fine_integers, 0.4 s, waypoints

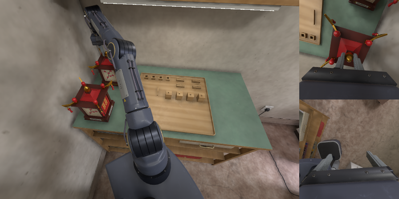R 342 -463 348, 0 0 -100, 0 -100 0, 110. L 93 811 230, 0 1 -100, -91 41 0, 26. Base. Head 62 55. Camera 5 65 723, 27 51 -82, 88 -47 0
34181,-46293,34773,31412,0,-27,11000,9284,81101,23042,-17079,26352,105,2624,0,0,0,10813,9592

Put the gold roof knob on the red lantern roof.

34183,-46274,34778,31423,0,-39,11000,9295,81076,22764,-15778,27112,-8,0,0,0,-3,10810,9592
